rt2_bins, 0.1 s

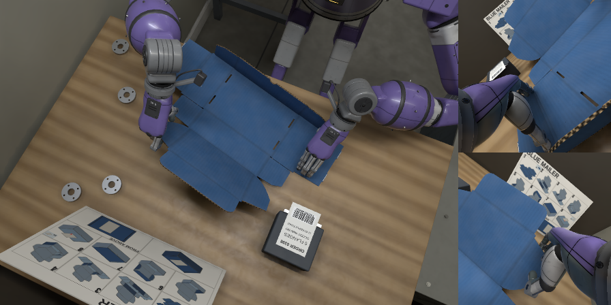R 568 -266 950, -9 0 -100, 100 -3 -9, 27, tips 16 18 107, 16 77 108, 6 43 74, -10 40 66. L 436 99 816, 2 2 -100, -96 27 -1, 96, tips 15 12 123, 21 -106 124, 3 -107 125, -12 -107 122. Base. Camera 798 1 1792, -27 -12 -96, -38 93 -1

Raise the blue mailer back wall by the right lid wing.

0 125 127 129 128 128 128 185 128 128 128 128 128 128 128 128 128 128 128 128 128 128 127 128 128 128 0 128 128 128 128 128 128 128 128 128 128 128 128 128 128 128
